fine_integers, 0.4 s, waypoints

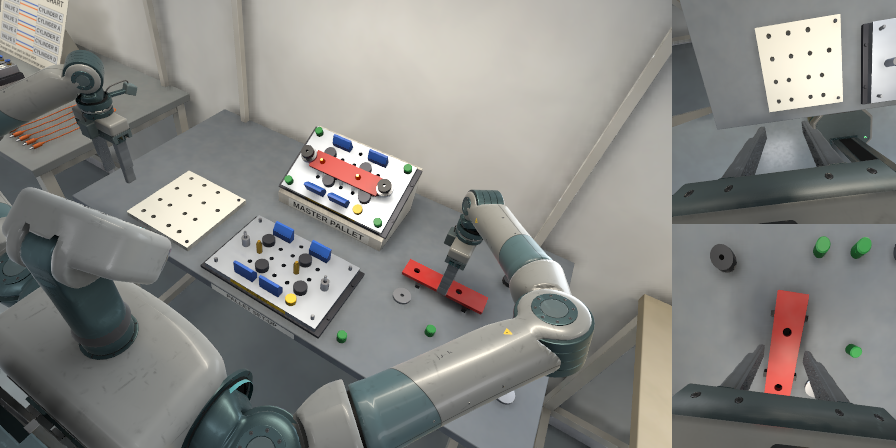R 695 -327 49, 0 0 -100, -100 -1 0, 72. L 399 492 186, 0 0 -100, 0 -100 0, 66. Base. Camera -45 -347 867, 64 31 -71, 52 -85 9
69547,-32731,4888,-22256,22126,16,7157,39890,49241,18587,-31405,-75,2,6583,0,0,0

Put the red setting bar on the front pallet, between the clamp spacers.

69543,-32611,2845,-22258,22125,5,7157,39906,49224,18586,-31407,-74,4,6583,0,-2,-2
